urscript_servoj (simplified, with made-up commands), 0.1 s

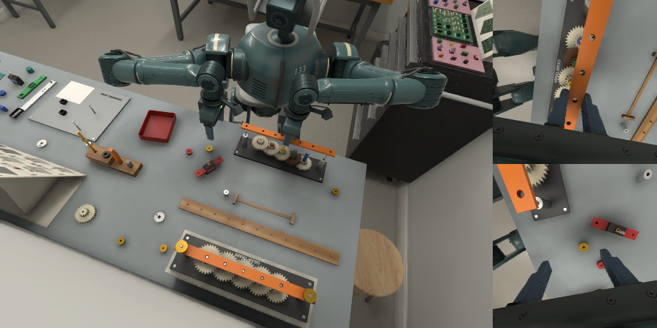R joints 114 61 -84 137 -62 100 6, 274 -205 132, 0 0 -100, 96 -29 0, 77. L joints 122 24 -94 116 -60 86 -17, 314 34 143, 0 0 -100, 96 -29 0, 21. Torso joints 255. Base. Camera 791 -119 785, -50 3 -86, -3 100 5
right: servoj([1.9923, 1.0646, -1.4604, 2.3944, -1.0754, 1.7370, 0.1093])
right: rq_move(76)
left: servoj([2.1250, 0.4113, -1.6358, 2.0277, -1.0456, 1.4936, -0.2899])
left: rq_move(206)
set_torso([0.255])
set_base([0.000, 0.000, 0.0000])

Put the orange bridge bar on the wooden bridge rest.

left: servoj([2.1035, 0.3819, -1.6712, 1.8751, -1.0708, 1.5247, -0.4119])
left: rq_move(254)
set_base([0.000, 0.000, -0.0001])
